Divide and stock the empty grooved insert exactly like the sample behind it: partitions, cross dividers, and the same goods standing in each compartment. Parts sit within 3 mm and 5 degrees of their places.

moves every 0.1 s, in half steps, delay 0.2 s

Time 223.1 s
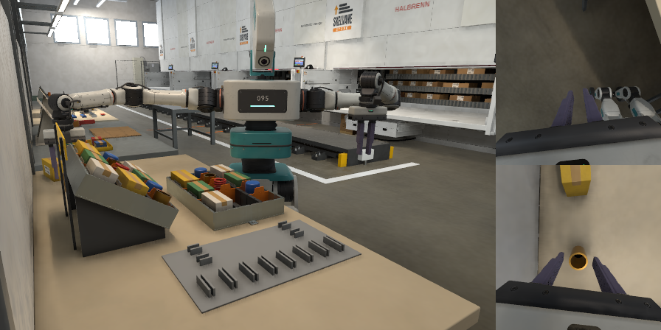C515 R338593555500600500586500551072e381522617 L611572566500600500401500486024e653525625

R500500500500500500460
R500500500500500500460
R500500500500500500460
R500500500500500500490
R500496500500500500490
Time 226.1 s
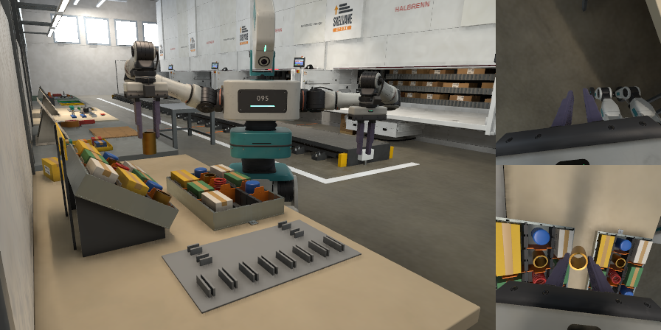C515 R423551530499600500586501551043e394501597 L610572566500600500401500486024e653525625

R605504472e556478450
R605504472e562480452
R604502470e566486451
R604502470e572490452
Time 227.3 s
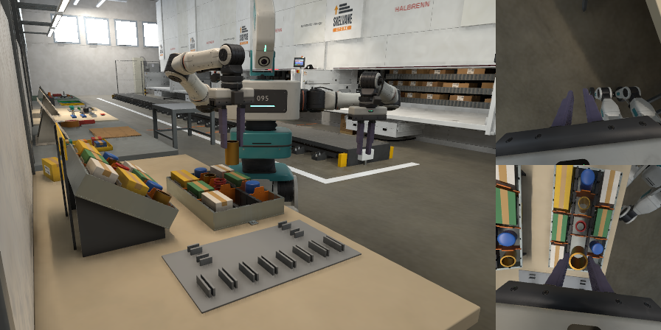C515 R492555510500600501586500551043e443495566 L610572566500600500401500486024e653525625

R584542476e602540493
R551556484
R519560493
R498546497
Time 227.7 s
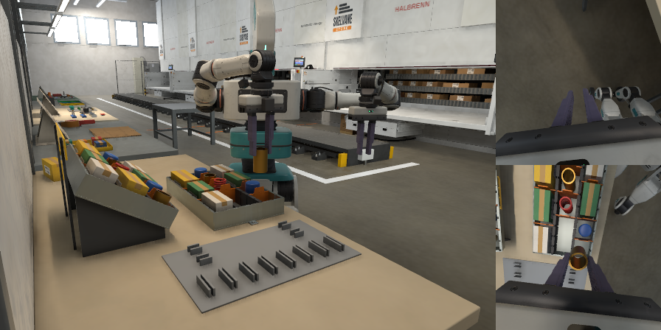C515 R513560504500600501586500551043e468502563 L611572566500600500401500486024e653524625

R494526499
R500510500
R500504500
hold
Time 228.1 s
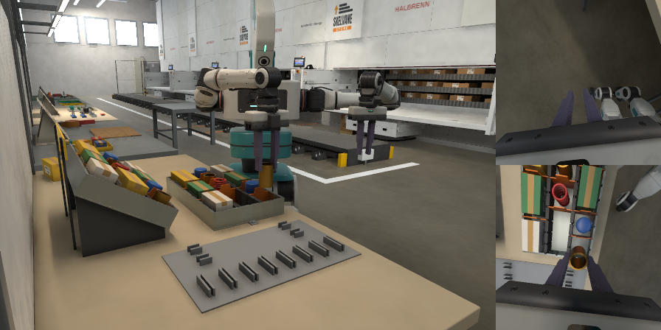C515 R515571503500600500586500551043e468507562 L610572566500600500401500486024e653524625

hold
hold
hold
R502512506
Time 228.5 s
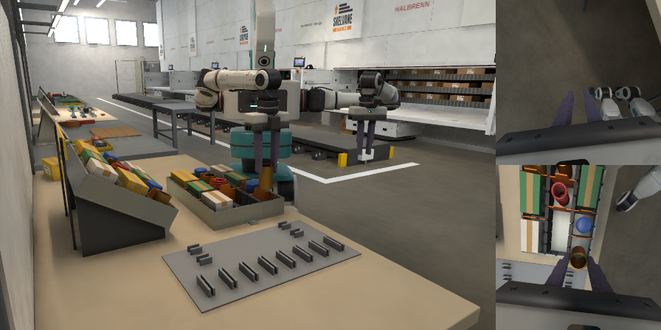C515 R515571503500600500586500551043e468507562 L611572566500600500401500486024e653524625

R502528511
R500548507502500499500
R499562503
R500564500
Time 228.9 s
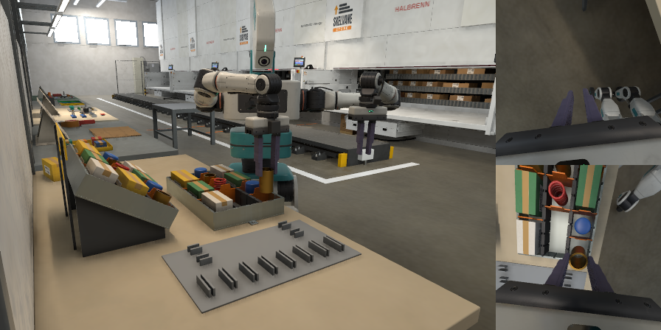C515 R516576504500600500586500551043e466508561 L611572566500600500401500486024e653524625

R500554500
R501538502
R500522500
R500508500
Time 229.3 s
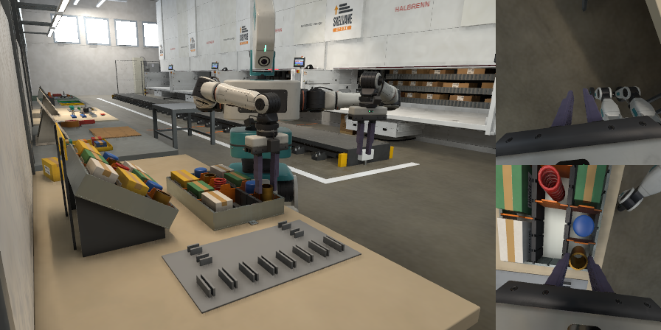C515 R515589505500600501586500551043e465514560 L611572566500600500401500486024e653524625

hold
hold
hold
hold
R500500500500500500514
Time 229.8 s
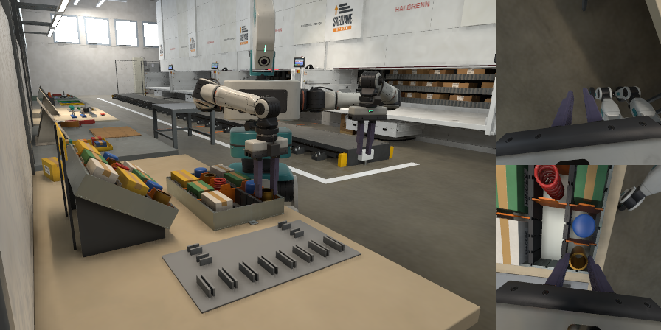C515 R515592505500600500586500551043e465516559 L611572566500600500401500486024e653524625

hold
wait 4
R500498500
R498484501
R493464504
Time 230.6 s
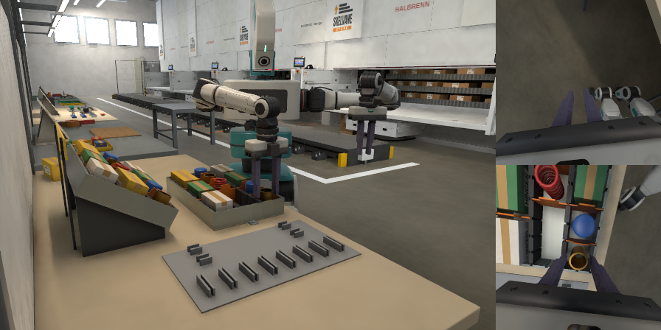C515 R515591505500600500586500551057e465516559 L611572566500600500401500486024e653524625

R470442512500502500500
R447432521500504500500
R425442531499512498500
R410460538499520498505e393450525
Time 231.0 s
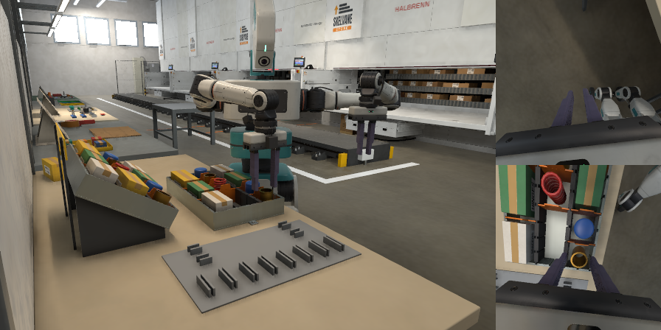C515 R513584506500600500586500550057e461511560 L611572566500600500401500486024e653524625

R405476541499528498500
R407488540497534499504
R409496536497536499500
R414500535497538499500
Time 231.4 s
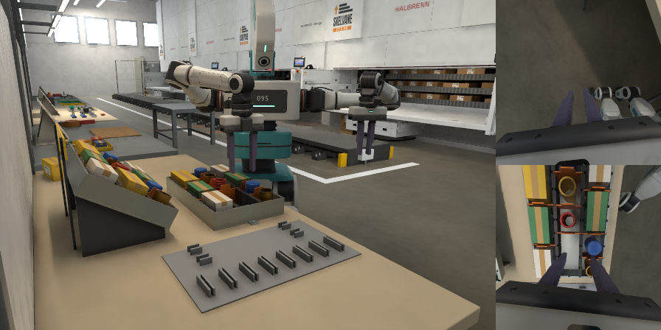C515 R494574513501600498593500538062e438500565 L610572567500600500401500486024e653525625

R415502534497538499500
R415500534497538499505
R415500534498538501500
R415500534497538502509
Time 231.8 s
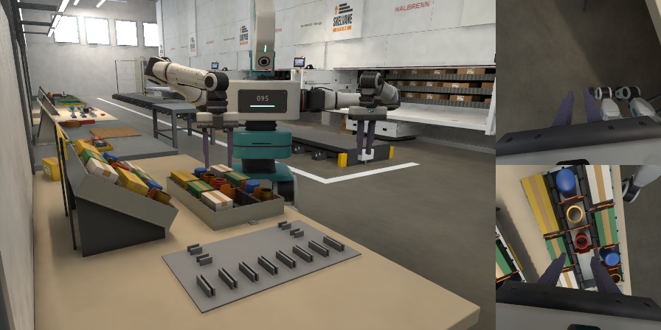C515 R475574521501600494599499510061e418497575 L611572566500600500401500486024e653525625

R414500533497538502500e439500557
R413500534497538502504e443502560
R414500535497536502500
R414500535497536502500
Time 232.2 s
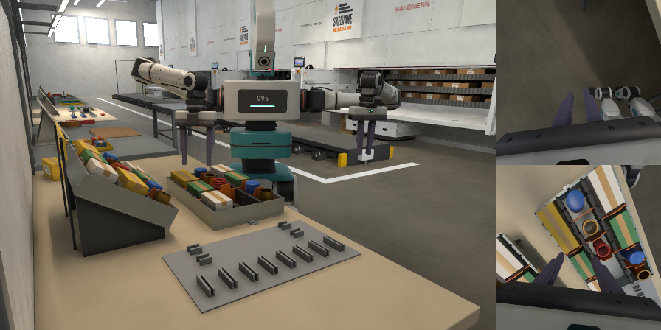C515 R456574529499600490598499481070e403498587 L611572566500600500401500486024e653525625

R415500534497538502500
R415500534498538504505e455542557
R414500535498538504500
R411500535498538504500
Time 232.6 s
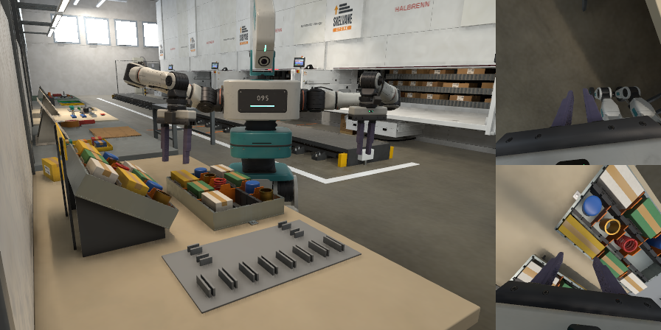C515 R437574537495599488589499454074e391502601 L610572567500600500401500486024e653524625

R414498535497536507500
R414498535497536507500
R414500535499538506500
R414500535499538506505
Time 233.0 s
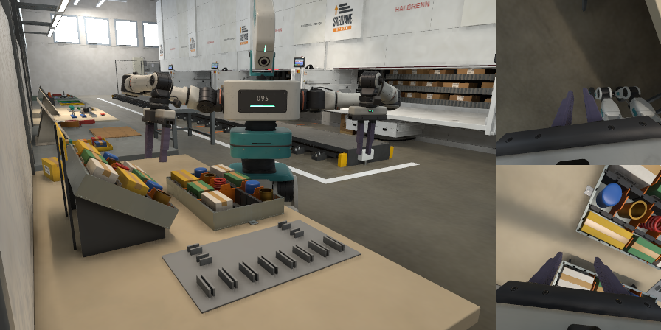C515 R418573545489599487572499430079e383513615 L610572567500600500401500486024e653525625

R412498537499538506500
R412498537499538506500
R414498535499538506500
R414500535500538507500
